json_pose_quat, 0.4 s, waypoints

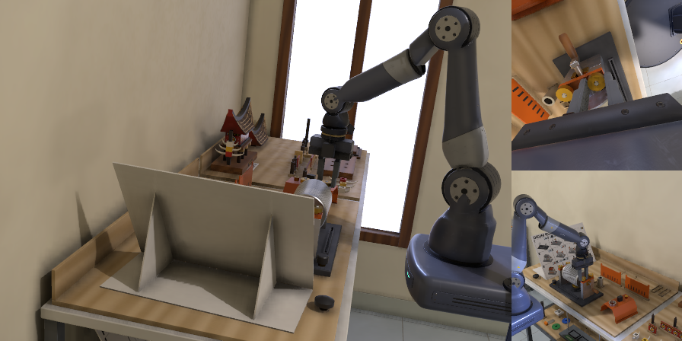R 401 -147 164, 0 0 -100, -99 16 0, 27. Base. Camera 350 1411 634, 15 -95 -28, -98 -18 9
{"arm": {"position": [0.401, -0.147, 0.164], "rotation": [0.002, -0.647, 0.763, -0.001], "gripper": 0.027}, "base": [0.000, 0.000, 0.000]}

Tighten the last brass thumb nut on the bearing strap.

{"arm": {"position": [0.401, -0.148, 0.163], "rotation": [0.002, -0.276, 0.961, -0.002], "gripper": 0.021}}
